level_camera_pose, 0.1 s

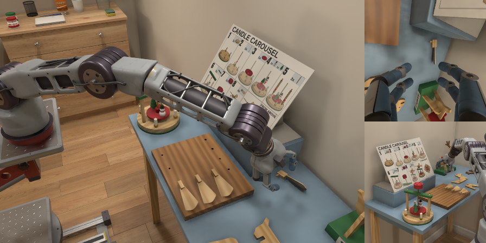R 276 608 531, 50 85 17, 67 -50 55, 54, tips 18 -35 147, 18 35 147, -18 35 147, -18 -35 147. Base. Camera 727, 0 62 79, 100 0 0
R569652383550585517567450555054t500500500i500500500m500500500r500500500 B500500500

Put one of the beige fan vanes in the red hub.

B539500501
